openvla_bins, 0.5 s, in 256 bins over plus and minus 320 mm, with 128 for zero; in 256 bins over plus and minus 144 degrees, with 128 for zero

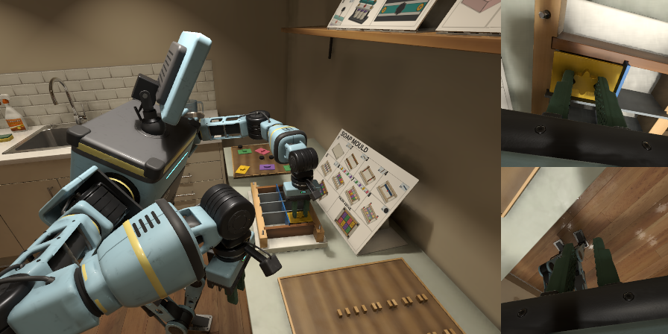R -29 252 520, 4 87 49, -38 47 -79, 22. L 170 160 882, 5 87 49, -99 9 -5, 26. Base. Camera 674, -4 -87 -49

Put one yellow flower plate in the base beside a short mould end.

128 128 128 128 128 128 51 128 132 131 128 128 128 2 128 128 128
